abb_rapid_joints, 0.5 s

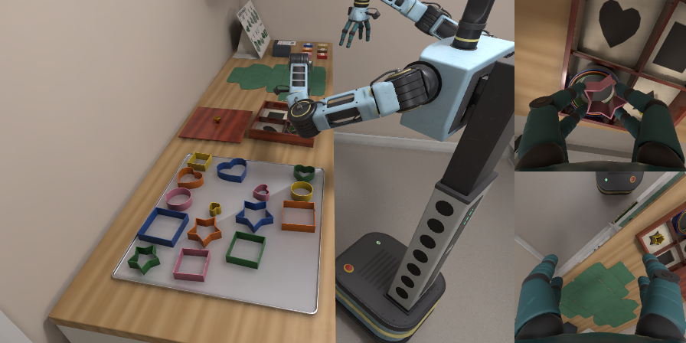R joints 96 30 -68 73 -93 115 134, 540 -180 1161, 0 0 -100, 0 100 0, 112, tips 19 -66 131, 19 66 131, -19 66 131, -19 -66 131. L joints 56 37 -53 94 -116 105 8, 502 192 943, -1 0 -100, 80 -61 -1, 37, tips 19 26 131, 19 -27 131, -19 -26 131, -19 26 131. Torso joints 730. Base. Camera -300 1040 1589, 61 -49 -63, -63 -77 0
T_ROB_R: MoveAbsJ [95.7,29.9,-67.7,73.3,-92.7,115.4,133.8], vmax, fine, tool0;
T_ROB_R: g_MoveTo 111.7;
T_ROB_R: Set_thumb [18.6,-65.9,131.2];
T_ROB_R: Set_index [18.6,65.7,131.2];
T_ROB_R: Set_middle [-18.6,65.7,131.2];
T_ROB_R: Set_ring [-18.6,-65.7,131.2];
T_ROB_L: MoveAbsJ [55.8,37.1,-53.5,94.0,-116.1,104.8,7.5], vmax, fine, tool0;
T_ROB_L: g_MoveTo 36.7;
T_ROB_L: Set_thumb [18.6,26.0,130.5];
T_ROB_L: Set_index [18.6,-26.9,130.6];
T_ROB_L: Set_middle [-18.6,-26.1,130.7];
T_ROB_L: Set_ring [-18.6,26.4,130.8];
Set_torso [729.6];
Set_base [0.0,0.0,0.0];

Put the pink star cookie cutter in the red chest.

T_ROB_R: MoveAbsJ [95.7,29.9,-67.7,73.4,-92.6,115.4,133.9], vmax, fine, tool0;
T_ROB_L: MoveAbsJ [64.1,16.9,-59.2,73.2,-120.8,102.5,9.7], vmax, fine, tool0;
T_ROB_L: g_MoveTo 21.7;
T_ROB_L: Set_thumb [18.4,21.8,129.6];
T_ROB_L: Set_index [18.6,-17.9,128.6];
T_ROB_L: Set_middle [-18.6,-18.1,128.7];
T_ROB_L: Set_ring [-18.6,17.4,128.8];
Set_base [0.1,-0.1,0.0];
